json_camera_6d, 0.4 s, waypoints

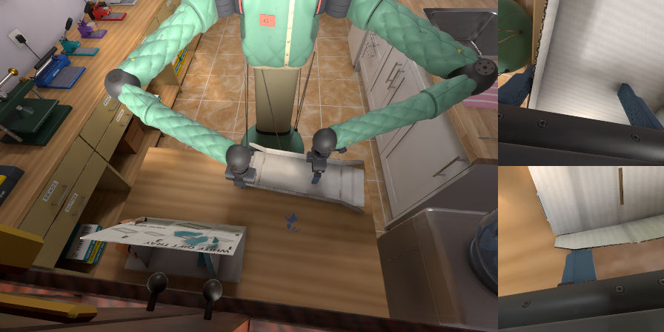R -26 81 945, 5 53 85, 97 18 -17, 0. L 278 13 978, 6 48 87, -10 87 -48, 109. Base. Camera 868, -5 -53 -85
{"right": {"position": [-0.026, 0.081, 0.945], "rotation": [0.238, -0.830, 0.504, 0.970, 0.176, -0.168], "gripper": 0.000}, "left": {"position": [0.278, 0.013, 0.978], "rotation": [0.993, 0.062, -0.101, -0.103, 0.873, -0.477], "gripper": 0.109}, "base": [0.000, 0.000, 0.000]}

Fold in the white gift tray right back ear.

{"right": {"position": [-0.002, 0.041, 0.968], "rotation": [0.237, -0.832, 0.502, 0.970, 0.176, -0.166], "gripper": 0.000}, "left": {"position": [0.278, 0.018, 0.988], "rotation": [0.993, 0.066, -0.102, -0.104, 0.894, -0.436], "gripper": 0.110}, "base": [0.000, 0.000, 0.000]}
